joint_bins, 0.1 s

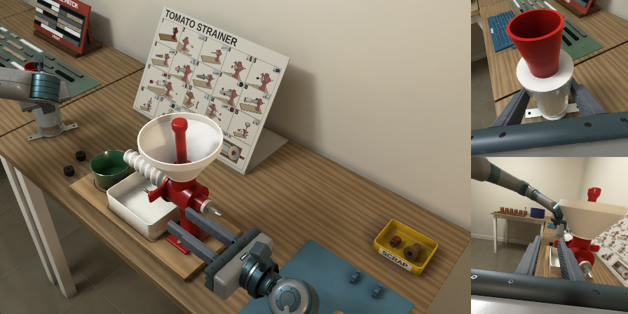R joints 17 30 -15 117 -68 65 -55, 487 -53 218, 0 100 -1, 100 0 0, 35. L joints 79 68 -100 100 33 -87 113, 612 666 97, 28 72 -63, 94 -35 1, 77. Torso joints 702. Base. Camera 93 -508 888, 58 49 -65, 65 -76 2

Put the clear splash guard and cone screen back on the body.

128 128 128 128 128 128 128 69 133 129 134 131 143 125 122 133 128 128 128 128
